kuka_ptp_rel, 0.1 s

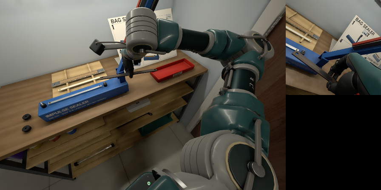R joints 104 73 -80 135 -110 97 -103, 435 -239 176, 3 -1 -100, 94 -33 3, 10, tips 15 34 124, 23 59 125, 6 58 125, -11 43 56, -22 42 51. Torso joints 518. Base. Camera 113 -52 476, 51 -40 -77, -62 -79 0

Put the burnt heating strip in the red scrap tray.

PTP_REL {A1 -1.20, A2 4.00, A3 0.01, A4 -0.81, A5 -0.71, A6 -2.15, A7 -3.21}
GRIP(0.0)
